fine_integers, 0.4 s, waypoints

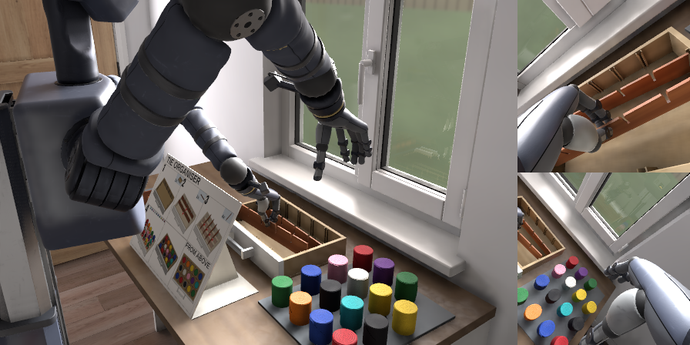R 491 -146 407, 0 0 -100, 87 50 0, 96, tips 15 -12 123, 21 106 124, 4 106 125, -13 107 122, -28 104 102. L 514 259 77, 4 1 -100, -94 -34 -4, 0, tips 15 -41 123, 24 -53 125, 6 -55 124, -10 -43 56, -22 -42 51. Camera 47 -913 753, 32 87 -38, 93 -36 -2
49094,-14560,40654,-15736,-27155,33,9600,1494,-1195,12309,2112,10564,12424,395,10618,12530,-1255,10668,12163,-2816,10435,10223,51422,25880,7678,-25500,17809,-391,0,1462,-4136,12336,2355,-5309,12543,578,-5454,12449,-995,-4254,5608,-2211,-4213,5073

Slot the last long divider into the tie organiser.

49100,-14618,40715,-15751,-27147,39,9600,1493,-1192,12310,2112,10562,12425,393,10616,12531,-1256,10666,12164,-2816,10434,10224,51542,25980,11376,-25004,18132,-594,0,2095,-7871,10062,1848,-3215,11490,420,-3619,11390,-1003,-4272,5592,-2163,-4173,5104
